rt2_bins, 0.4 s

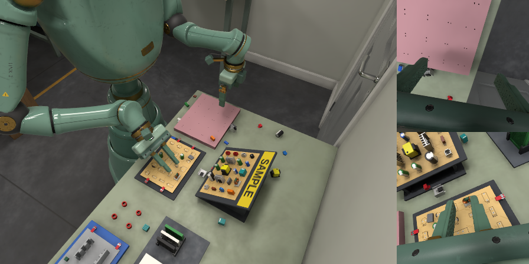R 363 -215 863, 77 -8 -64, -17 -98 -9, 25. L 389 135 897, 0 0 -100, 0 100 0, 110. Base. Camera 650 -555 1585, -30 54 -79, 86 51 1

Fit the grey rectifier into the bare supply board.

0 130 136 129 149 150 84 196 128 128 128 128 128 128 0 128 128 128
